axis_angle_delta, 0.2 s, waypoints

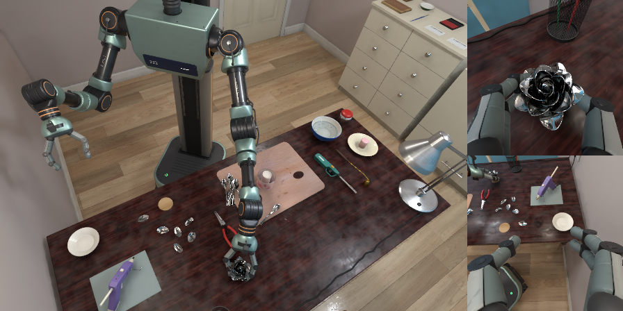R 619 -162 1022, 49 50 -71, 71 -70 0, 80, tips 0 -49 146, 12 48 147, -12 48 147. L 759 472 775, 76 7 -65, 9 -100 0, 38, tips 0 31 144, 12 -27 147, -12 -21 145. Camera 1046 450 1830, -60 -10 -80, -25 97 7

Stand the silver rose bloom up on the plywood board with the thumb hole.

right position: 0.0 0.0 0.1; rotation: 0.96 -0.28 0.00 0.1; gripper: 8.0; thumb: 0.0 -0.1 0.0; index: 0.0 0.0 0.1; middle: 0.0 0.0 0.0
left position: 0.0 0.0 0.1; rotation: -0.09 -0.34 -0.94 0.1; gripper: 2.3; thumb: 0.0 -0.7 -0.1; index: 0.0 1.2 -0.3; middle: 0.0 0.5 -0.1
